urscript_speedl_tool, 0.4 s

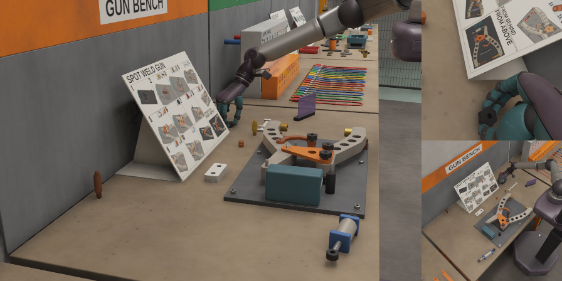R 59 471 1577, 0 100 0, -84 0 -54, 21, tips 15 27 124, 24 64 126, 6 62 126, -10 40 64, -21 39 57. Base. Camera 487, 0 32 95, 100 1 0

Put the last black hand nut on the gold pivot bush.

speedl(in_tool([0.000, -0.001, -0.033, 0.00, 0.00, 0.00]), a=5)
rq_move(238)
set_thumb([0.000, 0.000, 0.000])
set_index([-0.003, -0.001, -0.001])
set_middle([0.000, -0.002, -0.002])
set_ring([0.000, 0.000, -0.011])
set_little([0.001, 0.000, -0.006])
set_base([0.000, 0.000, 0.000])
